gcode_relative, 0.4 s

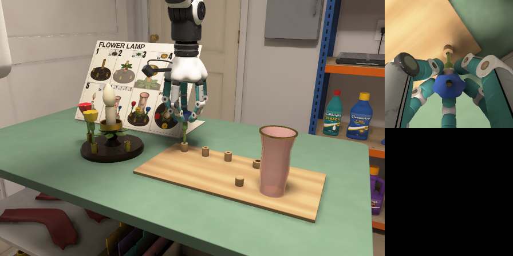R 690 -30 109, 0 0 -100, 99 -11 0, 29, tips 0 -23 147, 22 -7 148, 14 19 147, -12 17 148, -20 -6 147. Base. Camera -17 -339 338, 87 36 -33, 38 -92 1

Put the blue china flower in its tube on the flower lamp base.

G91 G1 X0.0 Y0.0 Z0.0 A0.0 B0.0 C0.0 S11.1
M100 (thumb) 0.0 10.0 -3.7
M100 (index) -11.7 3.8 -5.5
M100 (middle) -7.0 -8.3 -5.9
M100 (ring) 7.7 -10.7 -6.5
M100 (little) 11.9 4.0 -5.7
